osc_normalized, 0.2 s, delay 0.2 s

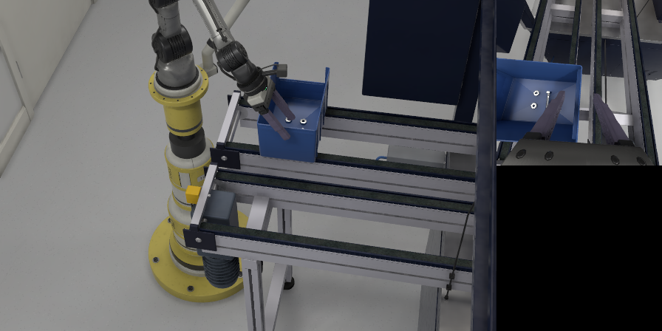R 454 74 1031, 38 37 -85, 70 -71 0, 56. Camera 1560 -673 2410, -57 33 -75, 54 84 -5

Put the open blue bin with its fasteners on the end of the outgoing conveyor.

[0.006, 0.001, -0.069, 0.000, 0.000, 0.000, -0.40]
